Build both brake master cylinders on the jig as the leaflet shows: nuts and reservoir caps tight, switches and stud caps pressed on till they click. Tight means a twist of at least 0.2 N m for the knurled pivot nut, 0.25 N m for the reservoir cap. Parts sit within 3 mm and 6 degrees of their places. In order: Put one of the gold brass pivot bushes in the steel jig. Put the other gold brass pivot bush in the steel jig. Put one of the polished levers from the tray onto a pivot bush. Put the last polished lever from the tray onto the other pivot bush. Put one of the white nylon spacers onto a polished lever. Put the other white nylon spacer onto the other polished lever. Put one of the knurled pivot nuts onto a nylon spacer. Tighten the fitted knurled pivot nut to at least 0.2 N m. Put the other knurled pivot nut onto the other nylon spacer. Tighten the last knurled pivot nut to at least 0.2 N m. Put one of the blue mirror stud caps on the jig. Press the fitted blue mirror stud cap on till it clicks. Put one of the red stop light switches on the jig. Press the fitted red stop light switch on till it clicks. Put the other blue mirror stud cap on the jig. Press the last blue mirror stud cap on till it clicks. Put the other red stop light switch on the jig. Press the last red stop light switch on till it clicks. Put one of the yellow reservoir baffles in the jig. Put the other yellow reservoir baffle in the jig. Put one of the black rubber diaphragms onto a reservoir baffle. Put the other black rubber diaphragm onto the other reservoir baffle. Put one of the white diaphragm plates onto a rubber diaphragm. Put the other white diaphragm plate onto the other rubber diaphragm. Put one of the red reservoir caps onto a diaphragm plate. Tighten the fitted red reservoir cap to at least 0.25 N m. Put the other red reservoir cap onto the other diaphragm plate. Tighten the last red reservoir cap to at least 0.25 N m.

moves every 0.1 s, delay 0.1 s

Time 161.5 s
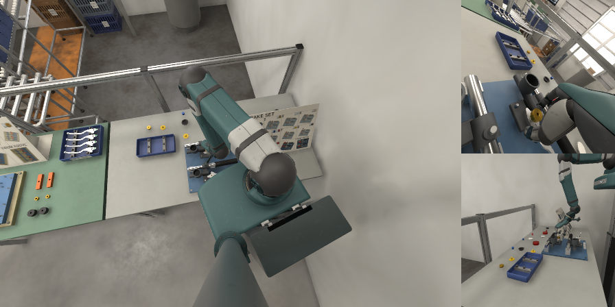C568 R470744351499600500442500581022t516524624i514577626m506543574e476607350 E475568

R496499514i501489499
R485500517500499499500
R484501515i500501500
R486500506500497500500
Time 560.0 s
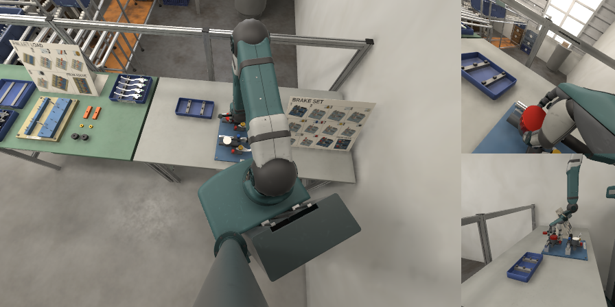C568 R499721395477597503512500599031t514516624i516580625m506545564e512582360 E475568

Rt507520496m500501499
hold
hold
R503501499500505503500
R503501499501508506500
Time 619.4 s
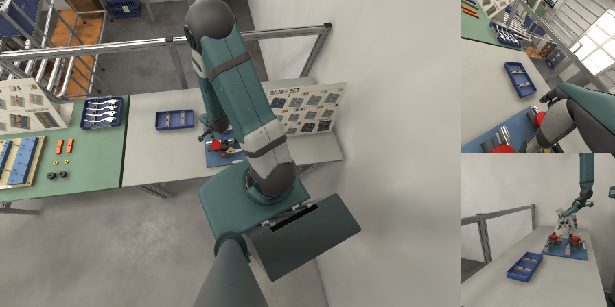C568 R471700363500600499448500586071t515488623i515605624m506544574e490560339 E475568

hold
R500500500500500500500
hold
hold
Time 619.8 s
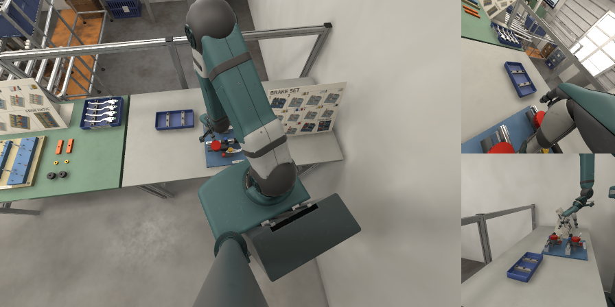C568 R471700363500600500448500585071t515488623i515605624m506544574e491559339 E475568

hold
hold
hold
hold
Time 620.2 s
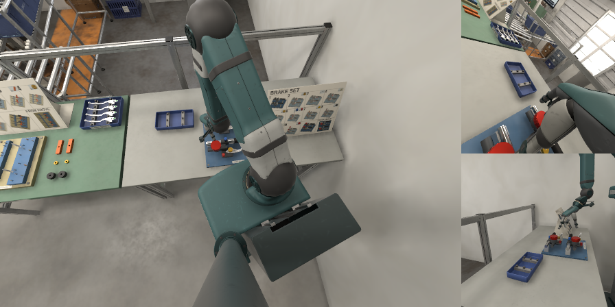C568 R471700363500600500448500585071t515488623i515605624m506544574e491559339 E475568

hold
hold
hold
hold
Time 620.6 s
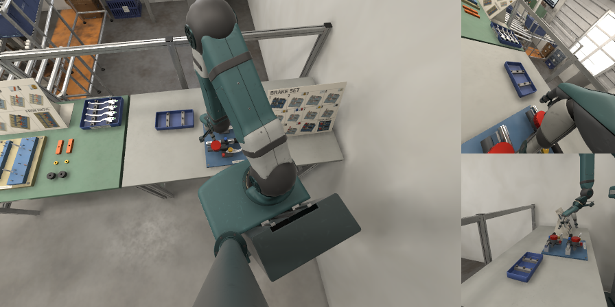C568 R471700363500600500448500585071t515488623i515605624m506544574e490560339 E475568

done
